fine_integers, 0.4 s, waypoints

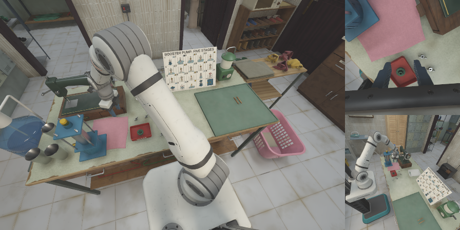R 539 298 184, 0 0 -100, 88 -48 0, 45. Base. Camera -7 129 801, 56 -17 -81, -30 -96 0
53947,29842,18382,-26974,-16051,45,4459,0,0,0

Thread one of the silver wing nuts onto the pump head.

57987,21338,4724,-29025,-11991,-8,4459,9,3,1
